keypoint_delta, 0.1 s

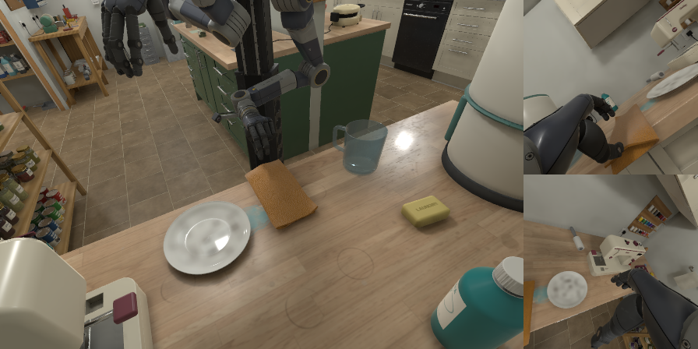R -208 121 495, 0 100 0, -33 0 -94, 96, tips 15 -12 123, 21 106 124, 4 106 125, -13 107 122, -28 104 102. L -44 433 601, 24 68 -69, -22 73 65, 50, tips 15 -14 124, 24 -79 125, 6 -80 126, -10 -41 66, -22 -39 59. Camera 487, -7 65 76, 99 10 0

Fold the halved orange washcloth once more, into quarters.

R500500500500500501500500501 L489529517508498496513487497m500500500r500500500l500500500
